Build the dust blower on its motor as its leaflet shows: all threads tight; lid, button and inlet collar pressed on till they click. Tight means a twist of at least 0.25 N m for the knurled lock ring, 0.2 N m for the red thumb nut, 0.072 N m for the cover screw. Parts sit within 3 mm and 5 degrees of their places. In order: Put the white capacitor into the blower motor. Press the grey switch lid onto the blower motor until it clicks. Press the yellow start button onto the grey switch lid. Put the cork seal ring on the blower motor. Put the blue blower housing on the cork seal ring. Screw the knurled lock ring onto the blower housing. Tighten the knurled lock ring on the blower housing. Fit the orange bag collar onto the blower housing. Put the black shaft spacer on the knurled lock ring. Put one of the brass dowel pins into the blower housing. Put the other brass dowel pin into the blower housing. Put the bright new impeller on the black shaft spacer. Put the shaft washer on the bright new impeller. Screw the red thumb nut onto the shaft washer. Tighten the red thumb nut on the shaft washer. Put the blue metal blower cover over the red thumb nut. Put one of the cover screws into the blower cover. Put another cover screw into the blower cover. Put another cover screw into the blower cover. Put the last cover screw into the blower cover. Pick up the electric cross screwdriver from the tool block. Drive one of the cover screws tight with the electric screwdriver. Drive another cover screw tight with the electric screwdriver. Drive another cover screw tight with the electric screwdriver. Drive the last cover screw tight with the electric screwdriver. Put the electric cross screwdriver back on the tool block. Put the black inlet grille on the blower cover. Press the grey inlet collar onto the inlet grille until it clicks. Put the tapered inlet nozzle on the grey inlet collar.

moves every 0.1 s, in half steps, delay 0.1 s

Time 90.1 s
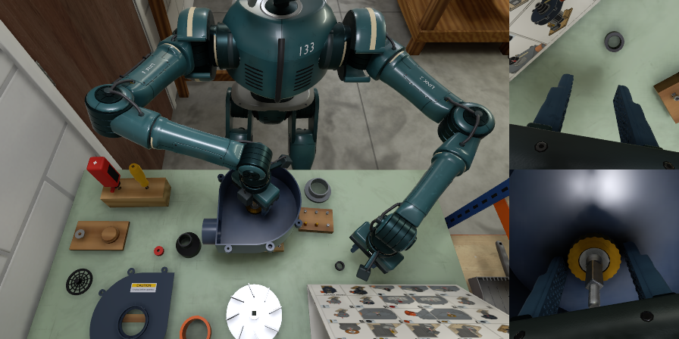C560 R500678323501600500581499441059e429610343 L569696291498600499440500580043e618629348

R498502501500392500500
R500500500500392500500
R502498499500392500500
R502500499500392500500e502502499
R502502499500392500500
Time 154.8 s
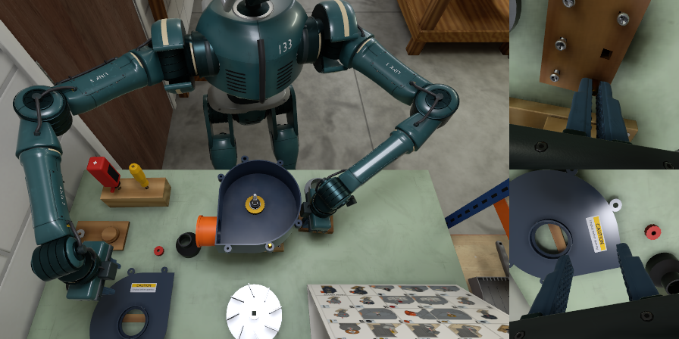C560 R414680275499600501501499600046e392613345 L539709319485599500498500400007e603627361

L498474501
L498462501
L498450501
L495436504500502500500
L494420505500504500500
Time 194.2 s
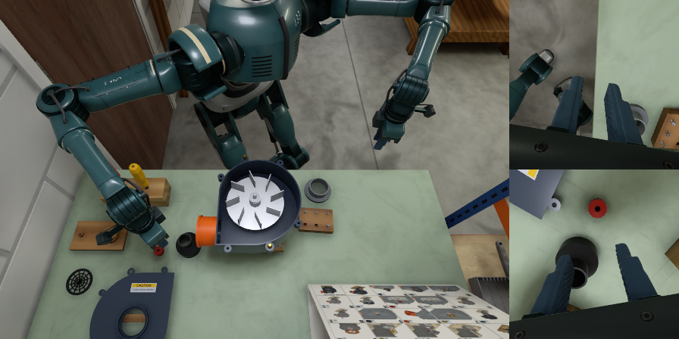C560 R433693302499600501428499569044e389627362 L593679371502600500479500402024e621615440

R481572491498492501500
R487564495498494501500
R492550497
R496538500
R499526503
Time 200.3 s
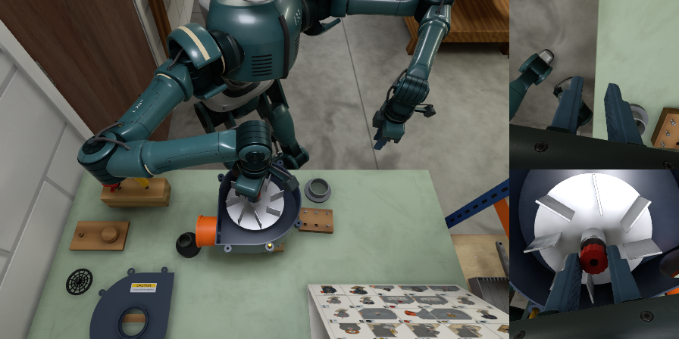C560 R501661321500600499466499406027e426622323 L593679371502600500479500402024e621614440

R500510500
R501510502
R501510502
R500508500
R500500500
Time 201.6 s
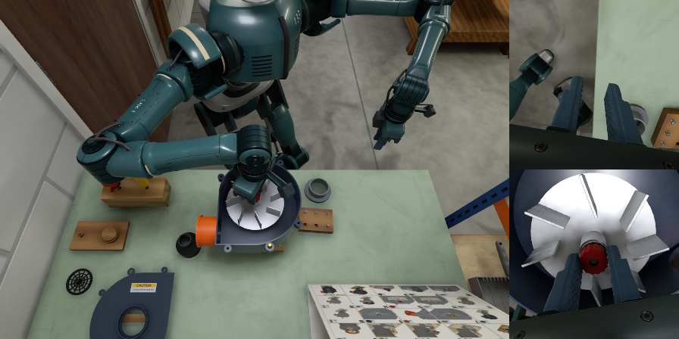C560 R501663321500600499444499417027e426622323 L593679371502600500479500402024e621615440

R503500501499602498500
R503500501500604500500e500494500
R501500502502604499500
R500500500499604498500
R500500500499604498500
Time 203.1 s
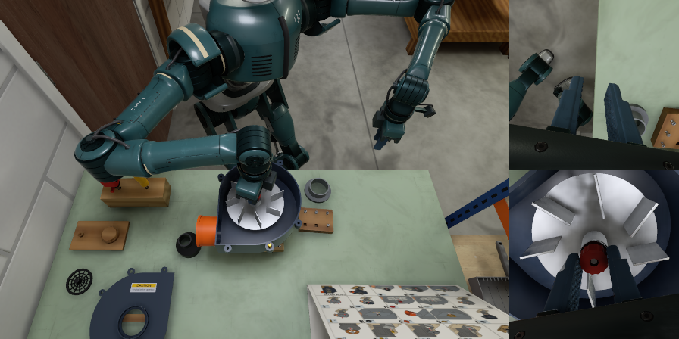C560 R498664322500600501544499590027e425621324 L593679371502600500479500402024e621615440

R498500501500604500500e496496502
R498500501500606500500
R498500501500604500500
R501500502500604500500
R501500502500604500500e498492501
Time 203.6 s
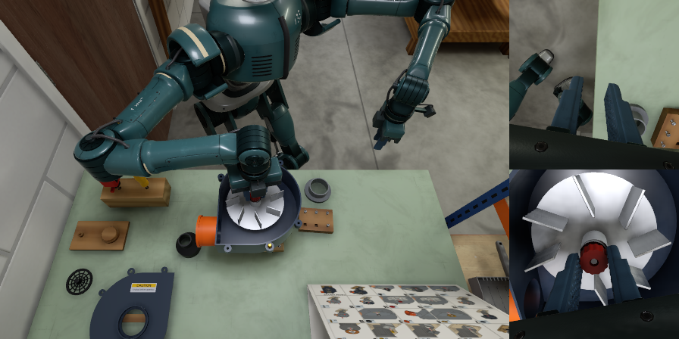C560 R499664323501600501599499511027e425620324 L593679371502600500479500402024e621615440

R501498502500604500500
R499500503500606500500
R499500503500604500500
R501500502500604500500
R500500500499596498500
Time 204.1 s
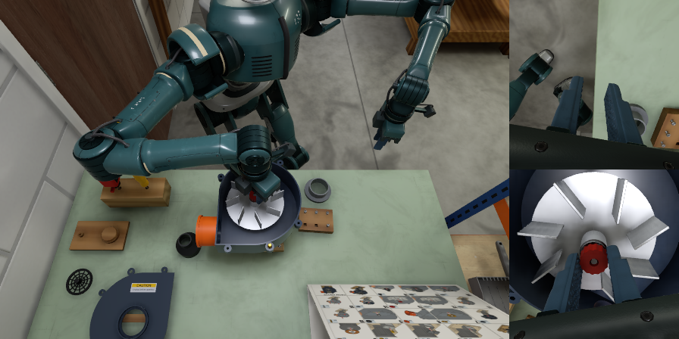C560 R500664322501600499563499422027e425620324 L593679371502600500479500402024e621615440

R500500500499560498500
R500500500500522500500
hold
hold
R500498500500484500514
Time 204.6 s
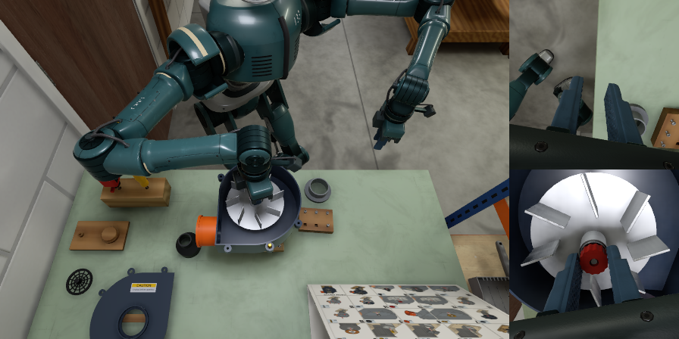C560 R501664322501600499531499405027e425620324 L593679371502600500479500402024e621615440

R500498500500462500508e498496501
R500498500500434500500
R501500502500410500500
R500502500500402500500
R500502500500398500500e498498501
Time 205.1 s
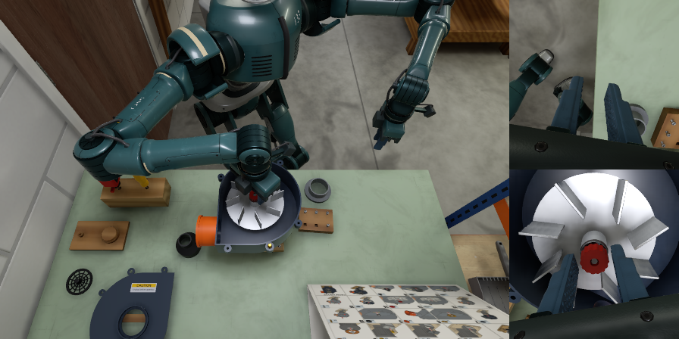C560 R500663323501600500578499437035e425620324 L593679371502600500479500402024e621615440

R500498500500398500500
R500498500500398500500
R500500500500398500500
R500500500500398500500
R498500501500398500500
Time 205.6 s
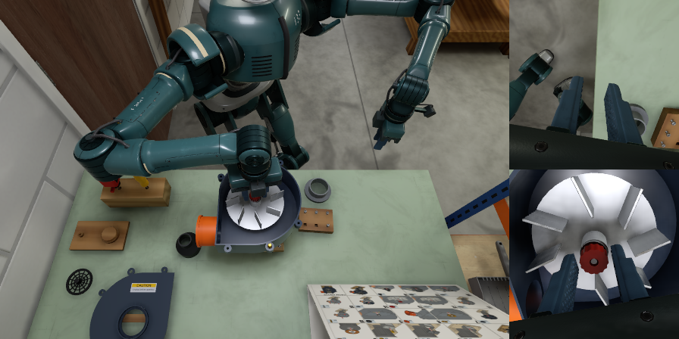C560 R499663323501600501596499529035e425620324 L593679371502600500479500402024e621615440

R498500501500398500500e496496502
R500500500500398500500
R502500499500398500500
R500500500500398500500
R500500500500398500500
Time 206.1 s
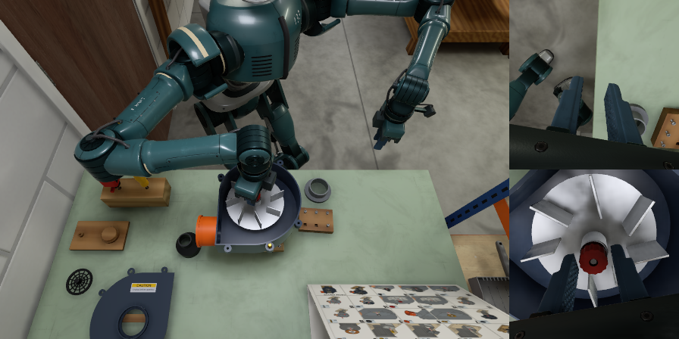C560 R498663322499600501529499596035e425620324 L593679371502600500479500402024e621615440

R499500498500398500500
R499500498500400500500e498498501
R500500500500398500500
R500500500500398500500
R500502500500398500500
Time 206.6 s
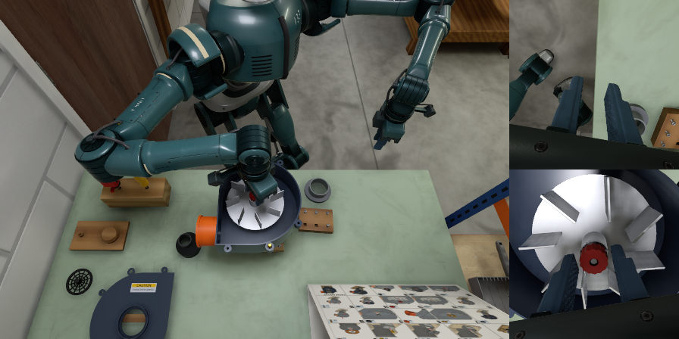C560 R499663320499600500437499578035e425621324 L593679371502600500479500402024e621615440

R500500500500398500500
R501500502500398500500e500498500
R501500502500398500500
R500500500500398500500
R500502500500398500500
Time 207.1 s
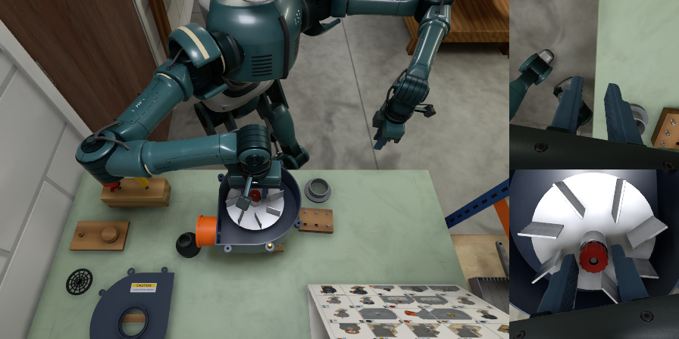C560 R500663320499600499400499492035e425622324 L593679371502600500479500402024e621614440

R502500499500398500500
R502500499500406500500e500498500
R500500500500442500500
R500498500500480500500
hold
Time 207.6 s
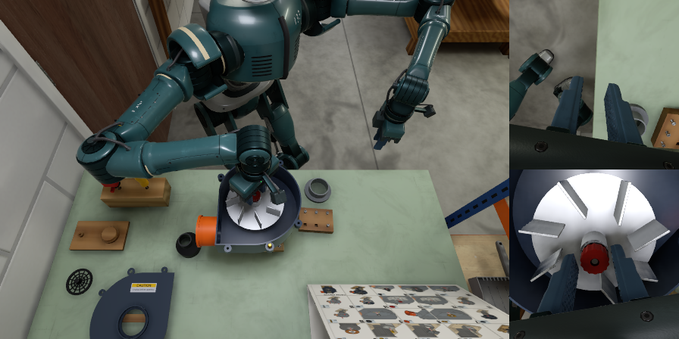C560 R501664321500600499433499426035e426622324 L593679371502600500479500402024e621615440

R500500500500500500480
hold
hold
hold
R500500500500508500500
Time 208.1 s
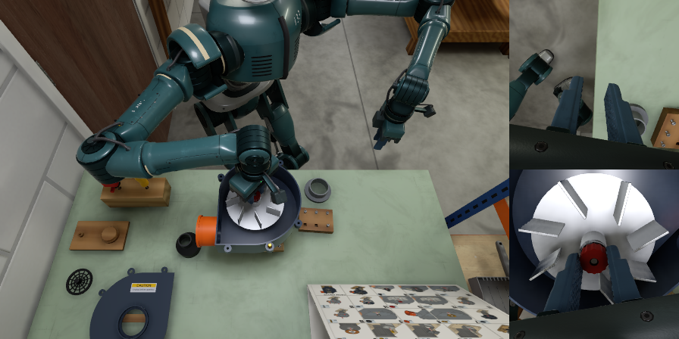C560 R501663321500600499433499426026e426622323 L593679371502600500479500402024e621615440

R500500500500546500500
R500500500500584500500
R503500501500602500500
R503500501500604500500
R503500501500604500500e498490501
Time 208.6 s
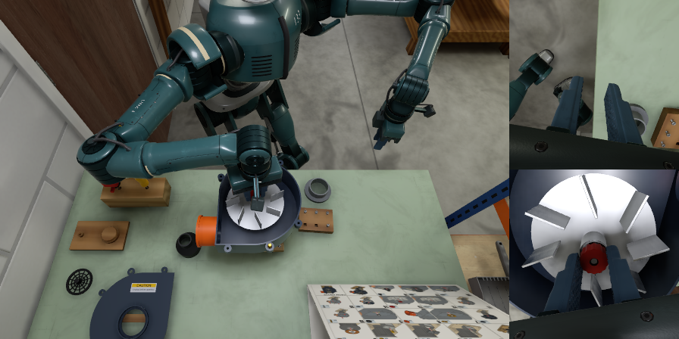C560 R500663320499600499402499480026e426622323 L593679371502600500479500402024e621615440

R500500500500606500500
R500500500500606500500
R500500500500606500500
R500500500500604500500
R500500500500604500500
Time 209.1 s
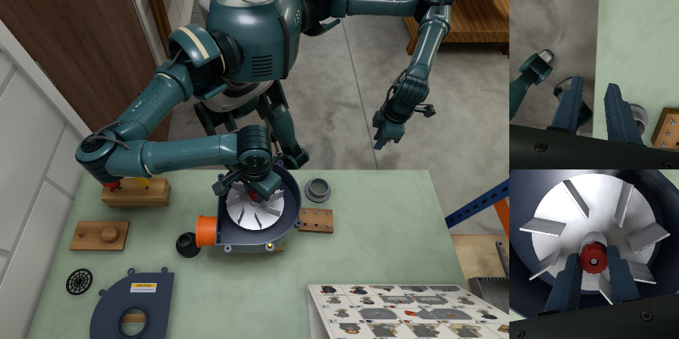C560 R499664320499600500431499572026e426621324 L593679371502600500479500402024e621615440

R500500500500606500500
R500500500500606500500e496492502
R500500500500606500500
R500500500500604500500
R500500500500604500500
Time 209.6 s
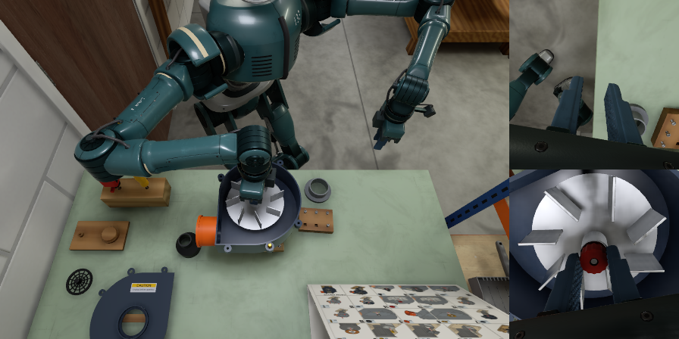C560 R498664321499600501525499597026e425620324 L593679371502600500479500402024e621615440

R500500500500604500500
R500500500500606500500
R500500500500606500500e498496501
R498500501500606500500
R498500501500606500500
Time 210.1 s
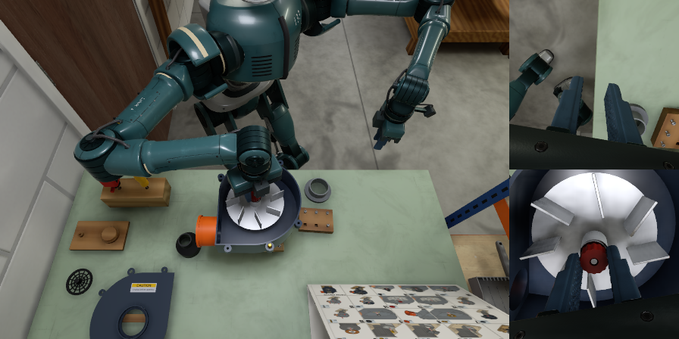C560 R499664322501600501595499532026e425620324 L593679371502600500479500402024e621615440

R498500501500606500500
R498500501500604500500e496494502
R498500501500604500500
R498500501500606500500
R498500501500606500500
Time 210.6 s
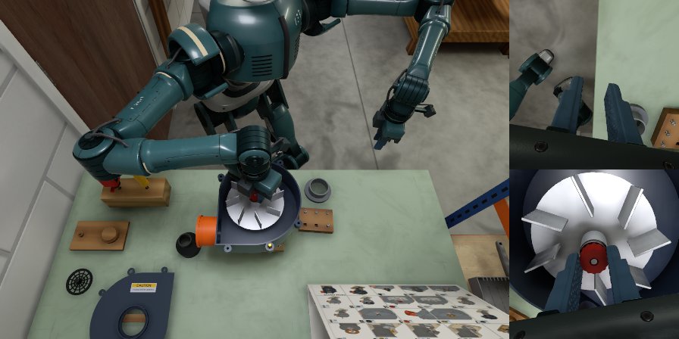C560 R500664322501600500577499437026e425620324 L593679371502600500479500402024e621614440

R498500501500598500500
R498500501500562500500
hold
hold
hold
